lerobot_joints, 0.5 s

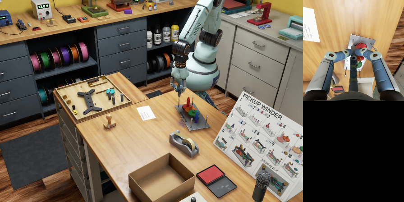R joints 93 28 106 14 48 -129, -38 -484 928, 2 1 -100, 90 45 2, 9, tips 0 -11 146, 10 6 146, -13 7 146. Torso joints 233. Base. Camera 481 -1831 1824, -38 74 -56, 89 46 1
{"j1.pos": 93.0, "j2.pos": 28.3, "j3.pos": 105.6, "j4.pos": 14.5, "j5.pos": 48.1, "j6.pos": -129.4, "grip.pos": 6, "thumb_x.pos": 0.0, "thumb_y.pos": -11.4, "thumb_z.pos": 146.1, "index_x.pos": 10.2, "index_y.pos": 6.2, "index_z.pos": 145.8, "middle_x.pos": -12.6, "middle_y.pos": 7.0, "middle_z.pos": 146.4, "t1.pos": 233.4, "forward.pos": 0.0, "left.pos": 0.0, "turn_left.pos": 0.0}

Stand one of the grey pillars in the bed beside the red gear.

{"j1.pos": 94.3, "j2.pos": 28.8, "j3.pos": 106.5, "j4.pos": 18.1, "j5.pos": 47.0, "j6.pos": -133.4, "grip.pos": 0, "thumb_x.pos": 0.0, "thumb_y.pos": 0.6, "thumb_z.pos": 139.8, "index_x.pos": -4.5, "index_y.pos": 0.7, "index_z.pos": 137.7, "middle_x.pos": 4.6, "middle_y.pos": -1.9, "middle_z.pos": 135.8, "t1.pos": 233.4, "forward.pos": 0.0, "left.pos": 0.0, "turn_left.pos": 0.0}
